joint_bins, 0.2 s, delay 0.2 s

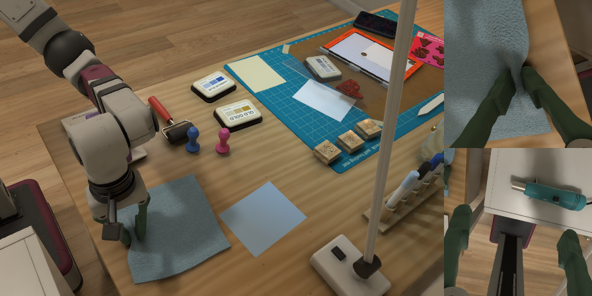R joints 89 -9 32 -164 112 -146, 510 89 1043, 0 0 -100, 0 -100 0, 100. L joints 22 29 77 -154 89 -10, 485 312 773, 19 6 -98, -16 -98 -9, 9. Torso joints 747. Camera 799 224 1357, -51 43 -75, 57 82 9

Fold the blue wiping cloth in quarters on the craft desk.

128 128 128 128 128 128 255 128 128 127 128 128 128 15 128
